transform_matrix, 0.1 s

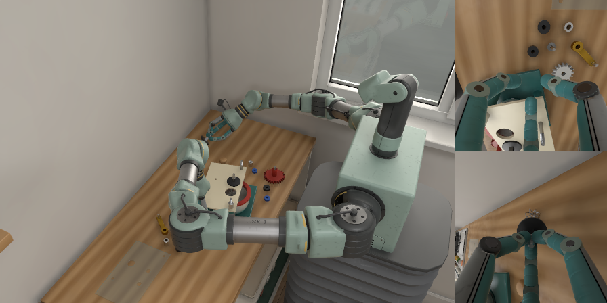R 688 -326 957, 59 60 -54, -39 -38 -84, 3, tips 0 -9 146, 9 5 146, -8 5 146. L 519 104 1018, 1 0 -100, 86 50 1, 32, tips 0 23 147, 21 -12 146, -21 -12 147. Base. Camera 33 899 2039, 33 -69 -64, -90 -43 0
right matrix: 0.707 -0.389 0.591 0.688 -0.707 -0.381 0.595 -0.326 -0.006 -0.839 -0.545 0.957; gripper: 0.003; thumb: 0.000 -0.009 0.146; index: 0.009 0.005 0.146; middle: -0.008 0.005 0.146
left matrix: -0.503 0.864 0.008 0.519 0.864 0.503 0.000 0.104 -0.004 0.007 -1.000 1.018; gripper: 0.032; thumb: 0.000 0.023 0.147; index: 0.021 -0.012 0.146; middle: -0.021 -0.012 0.147
base: 0.000 0.000 0.000

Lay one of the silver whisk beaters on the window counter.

right matrix: 0.705 -0.388 0.593 0.683 -0.709 -0.383 0.592 -0.332 -0.003 -0.838 -0.545 0.934; gripper: 0.000; thumb: 0.000 -0.001 0.141; index: -0.002 -0.001 0.140; middle: 0.002 -0.001 0.139
left matrix: -0.503 0.864 0.001 0.470 0.864 0.503 -0.001 0.061 -0.002 0.000 -1.000 1.042; index: 0.020 -0.012 0.146; middle: -0.021 -0.012 0.146
